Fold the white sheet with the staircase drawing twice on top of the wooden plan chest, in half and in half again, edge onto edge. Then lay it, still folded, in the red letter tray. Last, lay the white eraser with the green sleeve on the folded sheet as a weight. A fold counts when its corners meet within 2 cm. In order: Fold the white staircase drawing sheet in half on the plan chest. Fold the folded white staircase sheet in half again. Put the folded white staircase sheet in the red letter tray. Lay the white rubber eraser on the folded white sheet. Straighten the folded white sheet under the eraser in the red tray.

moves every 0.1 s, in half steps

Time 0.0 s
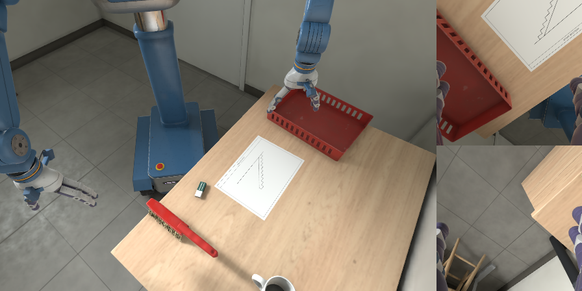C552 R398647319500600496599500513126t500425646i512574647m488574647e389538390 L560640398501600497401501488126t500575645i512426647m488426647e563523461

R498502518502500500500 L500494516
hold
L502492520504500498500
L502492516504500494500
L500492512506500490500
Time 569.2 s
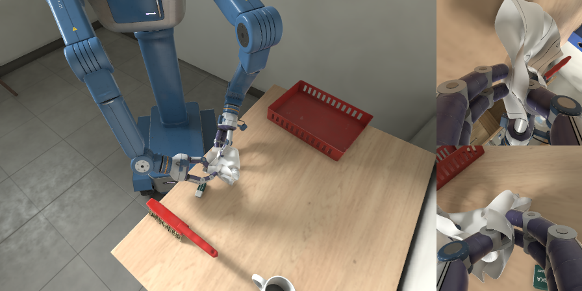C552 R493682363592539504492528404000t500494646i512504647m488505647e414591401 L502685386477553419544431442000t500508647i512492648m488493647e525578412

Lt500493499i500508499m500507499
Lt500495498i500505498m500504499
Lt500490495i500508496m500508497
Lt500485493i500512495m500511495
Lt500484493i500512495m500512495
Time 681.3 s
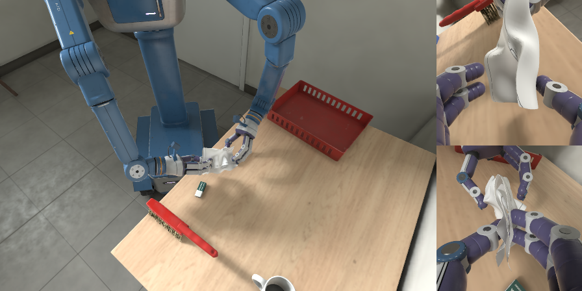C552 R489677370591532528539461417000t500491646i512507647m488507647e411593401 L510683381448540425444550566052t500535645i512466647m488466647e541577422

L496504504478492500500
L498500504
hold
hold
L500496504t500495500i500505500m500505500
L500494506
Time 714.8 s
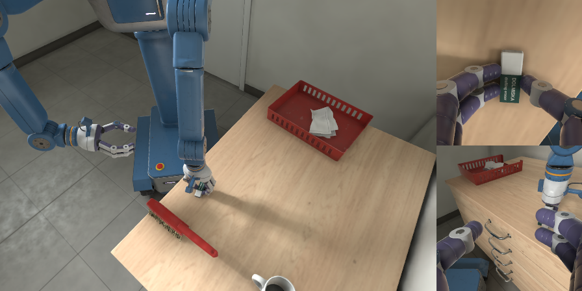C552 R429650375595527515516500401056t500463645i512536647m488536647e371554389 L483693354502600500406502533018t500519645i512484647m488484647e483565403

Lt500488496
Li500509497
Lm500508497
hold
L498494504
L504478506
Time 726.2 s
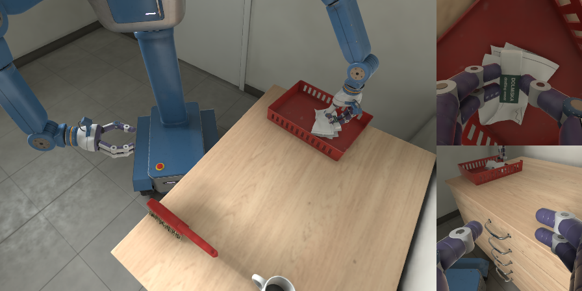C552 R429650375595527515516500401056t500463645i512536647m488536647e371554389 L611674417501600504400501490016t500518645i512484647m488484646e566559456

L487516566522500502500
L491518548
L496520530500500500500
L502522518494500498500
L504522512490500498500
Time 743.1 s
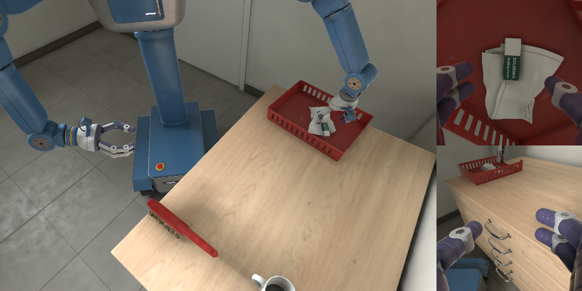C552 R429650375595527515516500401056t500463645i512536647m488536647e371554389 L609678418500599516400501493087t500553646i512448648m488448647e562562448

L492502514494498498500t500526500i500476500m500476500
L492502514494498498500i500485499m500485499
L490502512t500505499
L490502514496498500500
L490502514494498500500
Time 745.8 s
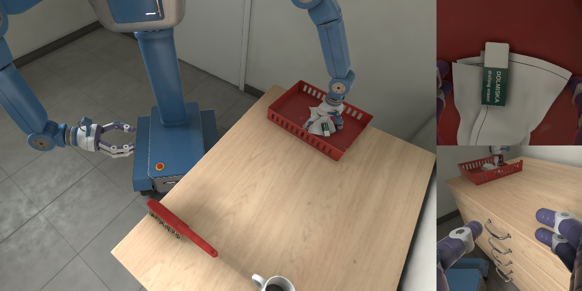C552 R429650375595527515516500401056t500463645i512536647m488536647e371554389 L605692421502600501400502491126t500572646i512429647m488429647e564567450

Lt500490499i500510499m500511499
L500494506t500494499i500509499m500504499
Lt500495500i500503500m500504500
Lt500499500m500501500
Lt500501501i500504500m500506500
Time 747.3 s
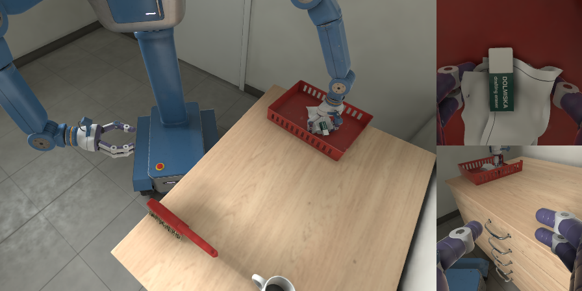C552 R429650375595527515516500401056t500463645i512536647m488536647e371554389 L605692421502600501400502491073t500549646i512459647m488458647e563567450

hold
Lm500502500
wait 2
L498492506t500500499i500498500m500499500
L498490506t500507500i500489501m500489501
Lt500515500i500479500m500479500
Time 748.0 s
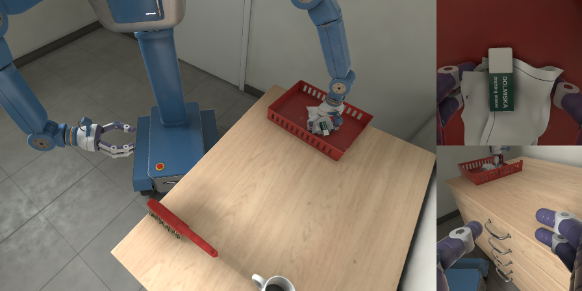C552 R429650375595527515516500401056t500463645i512536647m488536647e371554389 L605692421502600501400502491077t500551646i512456647m488457647e563567450

Lt500516500i500478499m500478500
L498490506m500485499
L498486506t500505499
L500482508
L500478508504498500500
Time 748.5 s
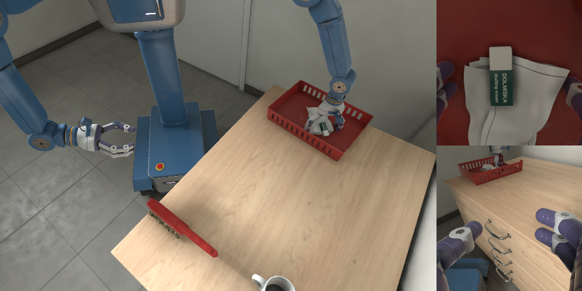C552 R429650375595527515516500401056t500463645i512536647m488536647e371554389 L605691421502600501400502491114t500566645i512435647m488435647e564566451

L500472506510496502500
L502466502514492502500
L504464502514488500500
L508464504514486500500
L508470506514488502500
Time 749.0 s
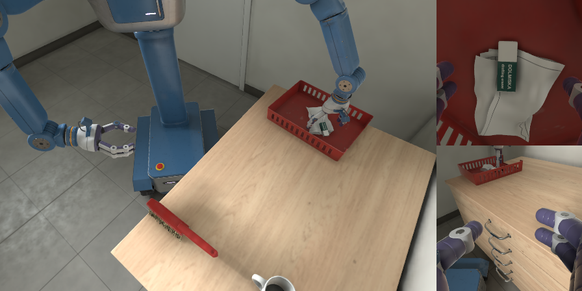C552 R429650375595527515516500401056t500463645i512536647m488536647e371554389 L607684421500599511401502483115t500567645i512435646m488435647e563564449

L506476506512490502500
L502484506506494500500
L498490506
hold
hold
Lt500486500i500512500m500511500
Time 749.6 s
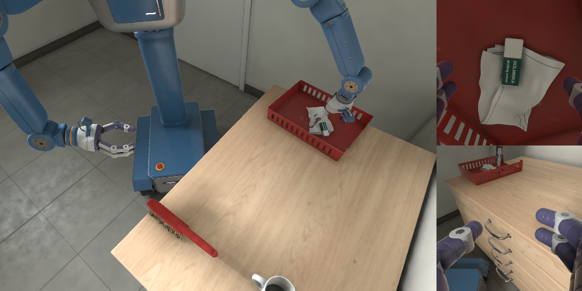C552 R429650375595527515516500401056t500463645i512536647m488536647e371554389 L608682420498599516402502479115t500567645i512435646m488435647e562565447

L498492508500498502500m500512500
Li500512500m500511500
L498494508500498502500t500495500i500512500m500511500
L498494508t500497500i500512500m500512500
L498492508502498502500t500496500i500512500m500511500
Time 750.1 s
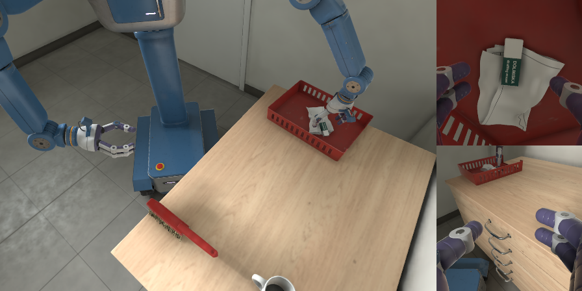C552 R429650375595527515516500401056t500463645i512536647m488536647e371554389 L608682420496599516403500478082t500552645i512454647m488452647e562566446

L498492506t500494500i500512500m500512500
L498492506500498502500t500492500i500506500m500511500
Lt500491500i500505500m500505500
L498492508500500502500t500491500i500504500m500504500
L498492508500500502500i500501500m500501500
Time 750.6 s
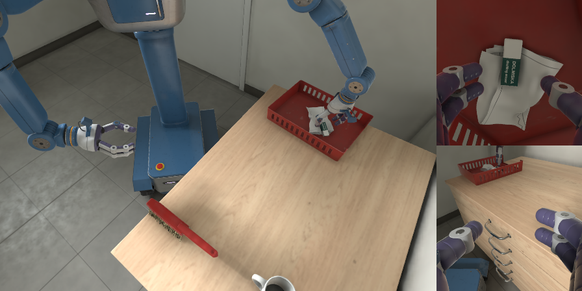C552 R429650375595527515516500401056t500463645i512536647m488536647e371554389 L608682420494599516403497477059t500541645i512465647m488465647e561568446

L498494508500498502500t500497500i500504500m500505500
Lt500496500i500502500m500502500
L498492508500498502500i500503500m500503500
Lt500492499i500506499m500505499
L496492506500498502500t500498500i500501500m500501500
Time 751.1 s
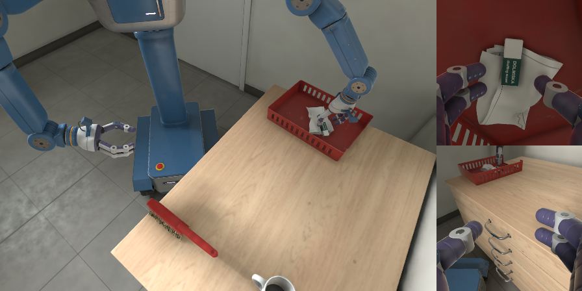C552 R429650375595527515516500401056t500463645i512536647m488536647e371554389 L608682420491598516403495476048t500534645i512469646m488469647e561570445

Li500498500m500498500
L496494508500500502500
hold
L496494508500498502500
L498496506
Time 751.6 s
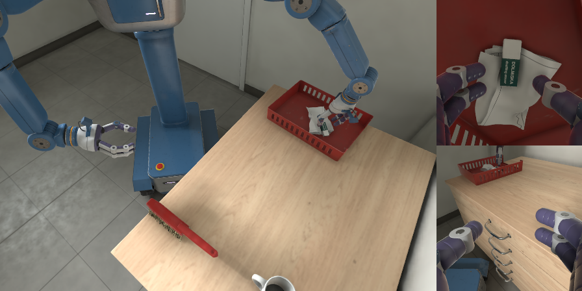C552 R429650375595527515516500401056t500463645i512536647m488536647e371554389 L608682420489598516403493475049t500534645i512467646m488467647e561571445

L496502506
L496506508
L494508510
L494506508
L494504508
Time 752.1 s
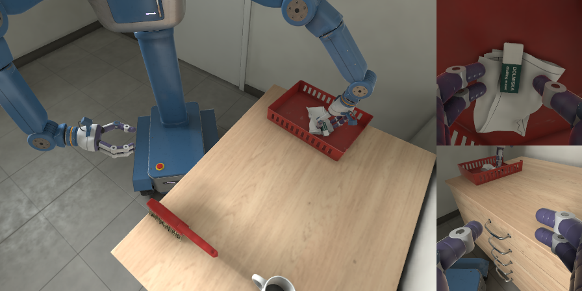C552 R429650375595527515516500401056t500463645i512536647m488536647e371554389 L608685420488598516403492475049t500534645i512467646m488467647e559576444

L494500508
L496496508
hold
hold
hold
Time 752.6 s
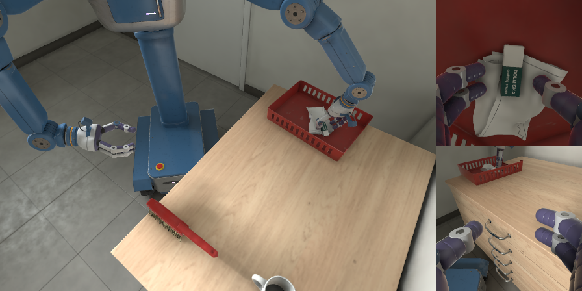C552 R429650375595527515516500401056t500463645i512536647m488536647e371554389 L608687420488598516403492475049t500534645i512467646m488467647e559577443

L494496510
L494500510
L494504510
L494504508
L494502508
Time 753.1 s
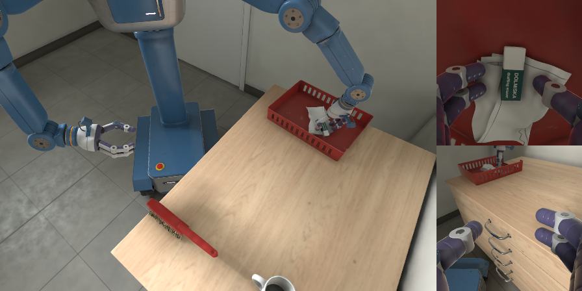C552 R429650375595527515516500401056t500463645i512536647m488536647e371554389 L608689420488598516403492475050t500534645i512467646m488467647e558580443

L494502508
L494498508
L492498508
hold
L492496508
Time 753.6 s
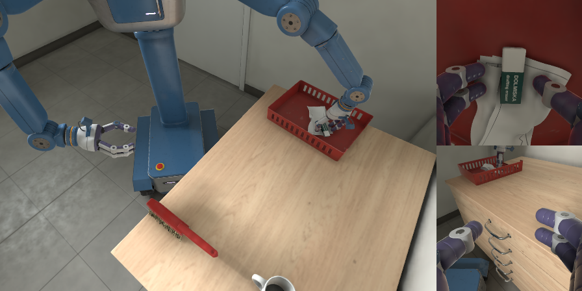C552 R429650375595527515516500401056t500463645i512536647m488536647e371554389 L608691420488598516403492475050t500534645i512467646m488467647e558583443

R500496504 L492492508
hold
hold
hold
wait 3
L494492510i500501501
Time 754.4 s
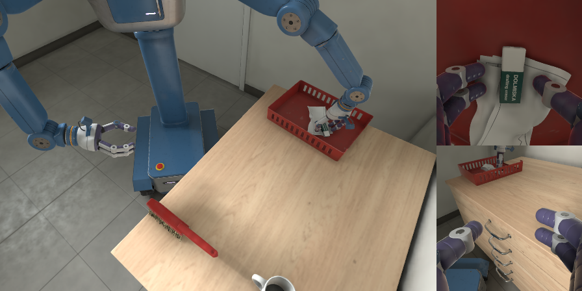C552 R429649375595527515516500401056t500463645i512536647m488536647e371554389 L608691420488598516403492475050t500534645i512467646m488467647e558582443

L494494510
hold
hold
L492492506
L490492506
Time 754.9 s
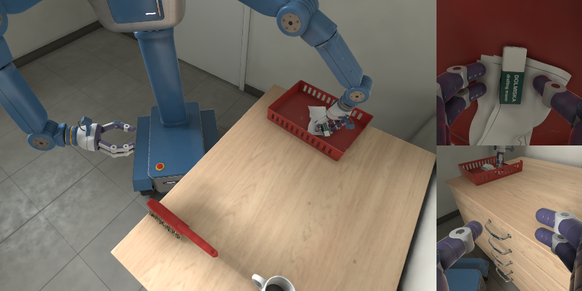C552 R429649375595527515516500401056t500463645i512536647m488536647e371554389 L608691420488598516403493475049t500534645i512467647m488468647e558583443

L488492506m500499500
L490494506i500500499
L490494506
L490492506
hold
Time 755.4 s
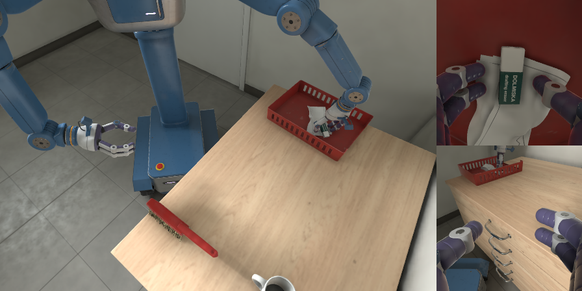C552 R429649375595527515516500401056t500463645i512536647m488536647e371554389 L607691420488598516403492475050t500534645i512467646m488467647e558582443

hold
hold
L494494508
hold
hold
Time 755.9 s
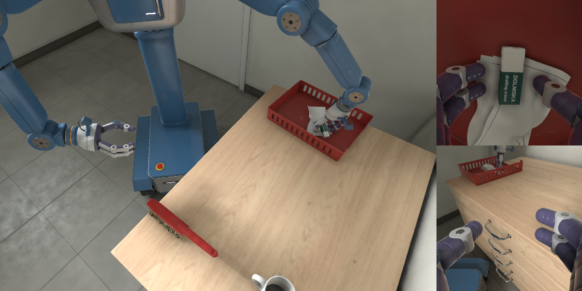C552 R429649375595527515516500401056t500463645i512536647m488536647e371554389 L607691420488598516403492475050t500534645i512467646m488467647e557582443

Lt500493500
Lt500494501
Lt500494501
Lt500493500
Lt500492499
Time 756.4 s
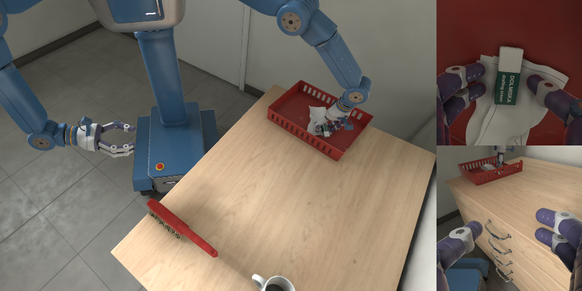C552 R429649375595527515516500401056t500463645i512536647m488536647e371554389 L607691420488598516403492475042t500526646i512467646m488467647e557582442

Lt500492499
hold
hold
hold
hold
Lt500496501
